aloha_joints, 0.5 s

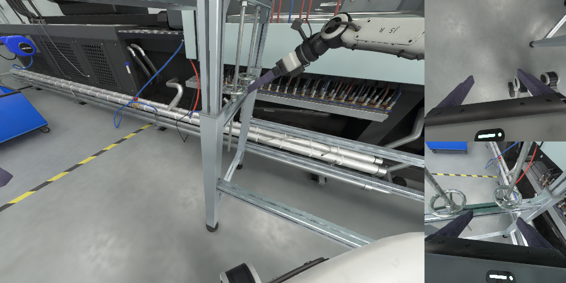R joints -43 123 41 71 -43 50 -33, 648 -406 800, 64 34 -69, 47 -88 -1, 128. L joints -29 124 46 98 -59 96 -148, 416 348 789, 0 0 -100, 0 -100 0, 128. Torso joints 22. Camera 150 -28 1001, 72 -25 -65, -33 -94 0
[-0.511, 2.172, 0.807, 1.710, -1.027, 1.682, -2.592, 1.00, -0.755, 2.144, 0.712, 1.241, -0.742, 0.870, -0.569, 1.00, 0.022]

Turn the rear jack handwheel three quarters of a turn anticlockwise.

[-0.511, 2.171, 0.806, 1.712, -1.029, 1.680, -2.591, 1.00, -0.750, 2.503, 0.483, 1.250, -1.126, 0.591, 0.443, 1.00, 0.023]
